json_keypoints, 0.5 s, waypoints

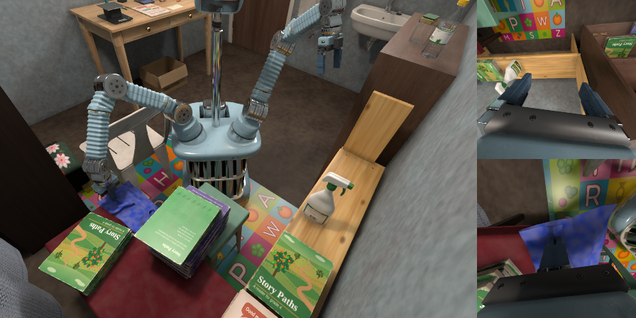R 401 -508 476, 0 0 -100, -78 63 0, 3. L 206 452 1010, 29 17 -94, -50 87 0, 94. Camera 1108 -85 1476, -66 14 -73, 13 99 7
{"right": {"points": [401.2, -508.0, 595.6, 410.4, -515.5, 475.6, 392.3, -500.8, 475.6]}, "left": {"points": [170.6, 431.5, 1123.2, 177.5, 501.4, 1010.5, 234.4, 402.6, 1010.3]}}

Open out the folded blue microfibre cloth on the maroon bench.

{"right": {"points": [409.1, -511.9, 617.6, 417.6, -518.6, 497.6, 400.2, -504.4, 497.7]}, "left": {"points": [170.9, 431.6, 1123.5, 177.7, 501.5, 1010.7, 234.6, 402.8, 1010.5]}}
